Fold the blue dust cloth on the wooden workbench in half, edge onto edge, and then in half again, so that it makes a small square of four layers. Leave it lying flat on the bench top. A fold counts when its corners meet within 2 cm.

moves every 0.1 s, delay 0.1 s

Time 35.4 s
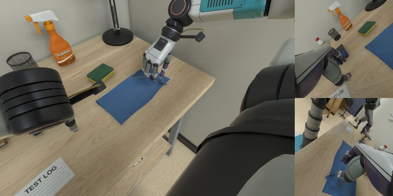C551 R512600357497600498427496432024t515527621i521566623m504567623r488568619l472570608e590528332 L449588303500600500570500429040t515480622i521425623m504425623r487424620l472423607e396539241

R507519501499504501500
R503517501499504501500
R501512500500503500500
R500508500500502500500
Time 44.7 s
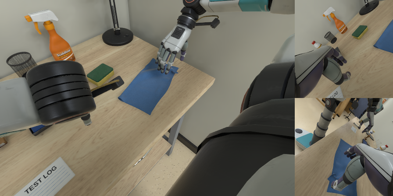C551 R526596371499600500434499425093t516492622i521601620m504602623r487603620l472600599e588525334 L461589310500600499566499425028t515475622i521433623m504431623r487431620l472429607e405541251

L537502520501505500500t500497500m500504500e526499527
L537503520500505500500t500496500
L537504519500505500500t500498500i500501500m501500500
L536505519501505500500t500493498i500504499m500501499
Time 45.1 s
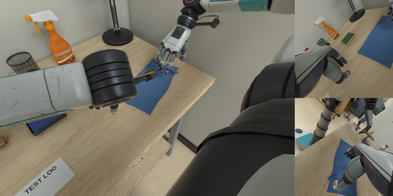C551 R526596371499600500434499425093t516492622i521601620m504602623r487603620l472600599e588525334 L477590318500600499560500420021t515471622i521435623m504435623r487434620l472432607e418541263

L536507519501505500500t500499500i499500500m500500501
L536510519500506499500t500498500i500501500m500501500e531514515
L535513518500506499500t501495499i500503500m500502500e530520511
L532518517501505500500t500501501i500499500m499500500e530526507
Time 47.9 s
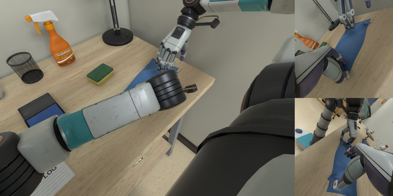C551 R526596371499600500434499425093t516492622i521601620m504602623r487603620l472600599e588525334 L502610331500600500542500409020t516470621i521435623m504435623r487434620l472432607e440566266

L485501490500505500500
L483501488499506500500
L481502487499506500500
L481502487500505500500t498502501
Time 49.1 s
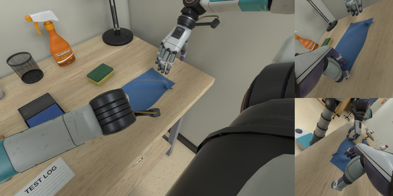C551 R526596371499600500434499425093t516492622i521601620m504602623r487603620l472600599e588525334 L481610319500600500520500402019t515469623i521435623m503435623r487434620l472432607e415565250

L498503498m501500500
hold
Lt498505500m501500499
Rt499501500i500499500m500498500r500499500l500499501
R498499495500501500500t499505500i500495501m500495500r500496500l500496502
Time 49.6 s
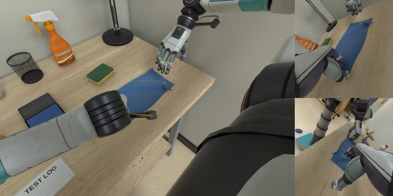C551 R526596371499600500434499425093t516492622i521601620m504602623r487603620l472600599e588525334 L481610318500600500519500402020t515470622i521435623m504435623r487434620l472432607e414565250

R496499490499501500500t500508500i500492502m500491500r500492500l500494503
R495500486499501500500t500510500m500490500r500490500l500493503 L500501499
R493500483499501501500t500510500i500493502m500489500r500490499l500492503 Lm499500500
R493500481t500511500i500492501m500489500r500490499l500492503 L500502500
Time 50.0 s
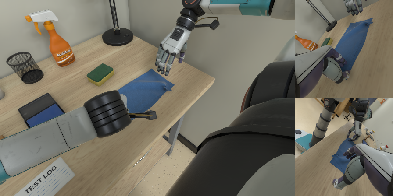C551 R524596366499600499433498426076t515501622i521593622m504592623r487593620l472592603e592532331 L481610318500600500519500402020t514470622i521435623m505435622r487434620l472432607e414565250

R493500481499501501500t500510500i500490501m500494500r500490500
R493500481499502501500t500508500m500495500r500495500l501494502
R493501482t500504500i500498500m500499500r500496500l501498501 L499502499
R493503481499501501500t500498500i500497500m500498500l500497501 Lt500503502
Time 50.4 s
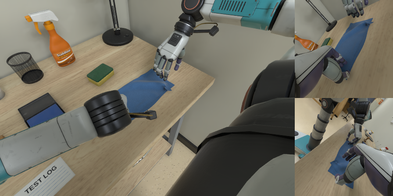C551 R521597358498600498431497428055t515513622i521583623m504583623r487583619l472584606e595540326 L481610318500600500519500402021t514471622i521435623m504435622r487434620l472432607e414565250

R493504482498501501500t500495500i500499500l500499500
R494507483498501501500t500499500i500497500m500498500r500499500l500498500
R495511486499501501500t500503500i500499500m501500500l500499500 Lt500503501
R496515490499501501500t500506499i500497500m500498500e502503497 L500502500
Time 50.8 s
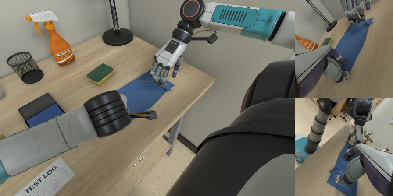C551 R518599350496600496430494429055t515511622i521581623m504581623r487581619l472582606e597544323 L481610318500600500519500402020t514470622i521435623m504435622r487434620l472432607e414565250

R498517493499501501500t500502500i500499500m500499500l500503499e501500499 L500501500
R499516497499502501500t500502500i500499500l500501500
R500514499 Lt501502500
R500510500499501501500t500501500l500499501
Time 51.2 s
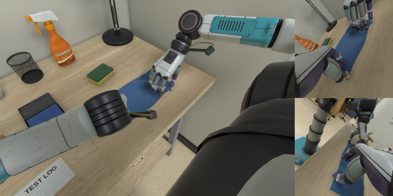C551 R517606348495600494429493430050t515515622i521580623m504580623r487581619l472583606e597544323 L481610318500600499519499402020t514471623i521435623m504435622r487434620l472432607e414565250

R500506500
R500503500l500499500 L500501499
hold
hold
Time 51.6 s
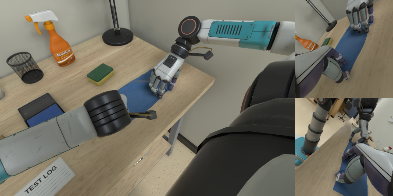C551 R517609348494600494428491431049t515515622i521580623m504580623r487581619l472582606e597544324 L481610318500600500519500402020t515471622i521435623m504435622r487434620l472432607e414565250

Rl500499500
R500500499l501498501 L500502500
R500501499
R500501499l501500500 L500501499t501501501
R499501499l500502500
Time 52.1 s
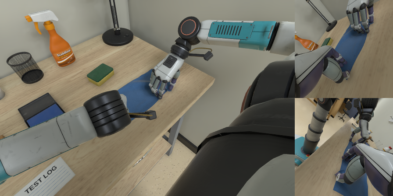C551 R517609348494600494428492431049t515515622i521580623m504580623r487581619l473580607e597545324 L481610318500600500519500402020t515470622i521435623m504435622r487434620l472432607e414565250

R499502499
Rt499500500l499501500
Lt501502500
hold
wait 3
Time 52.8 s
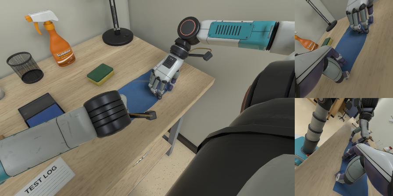C551 R517609348495600494428492431050t515515622i521580623m504580623r487581619l472582606e597544324 L481610318500600500519500402020t515470622i521435623m504435622r487434620l472432607e414565250

R501501501
R503501502
R504502503
R505502504t499499500
R505501505t499497500 L500502500t500502501
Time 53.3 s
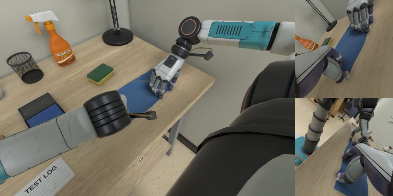C551 R518609349494600494428492431047t515518622i521580623m504580623r487581619l472582606e597545324 L481610318500600500519500402020t515470622i521435623m504435622r487434620l472432607e414565250

R506502505
R506502505t500496501
R505501505t500495501 L500501500
R505502505t500494501
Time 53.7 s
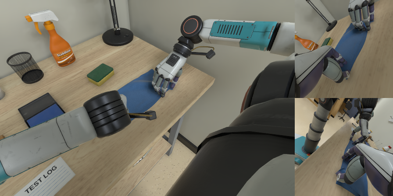C551 R520610351494600494428492431047t514518621i521580623m504580623r487581619l472582606e597545323 L481610318500600500519500402020t515470622i521435623m504435622r487434620l472432607e414565250

R505502505t500494501
R505502505t500493501
R505502506t500493501
R505502505t500493501
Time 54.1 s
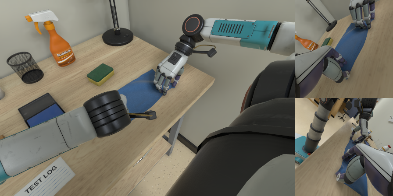C551 R522609353494600494428492431048t515517622i521580623m504580623r487581619l472582606e597545324 L481610318500600500519500402020t515470622i521435623m504435622r487434620l472432607e414565250

R504502503t500493501
hold
hold
Rt501493501
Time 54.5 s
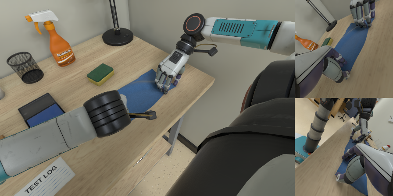C551 R523609354494600494428492431049t515516622i521580623m504580623r487581619l472582606e597545324 L481610318500600500519500402020t515470622i521435623m504435622r487434620l472432607e414565250

hold
R500499500500500500500
R501494500501500499500
R501488500502500498500t500497500i500498500m500498500r500498500l500498500
R500482499503500497500t500506499i500495500m500495500r500495500l500495501
R499480499503501497500t500511499i500492500m500492500r500492500l500492501 Lt500502501
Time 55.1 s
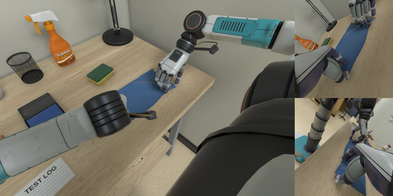C551 R523606354497600497428495431053t515511623i521578623m504579623r487580619l472580607e598545322 L481610318500600500519499402020t515470622i521435623m504435622r487434620l472432607e414565250

R500487501502508498500t500512500i500490500m500490500r500490500l500491501
R501495503501516499500t500510500i500495500r500490500l500491500
R501499503500519500500t500507500i500495500m500495500r500495500
R500499504499519501500t500503500i500496500m500496500r500497500
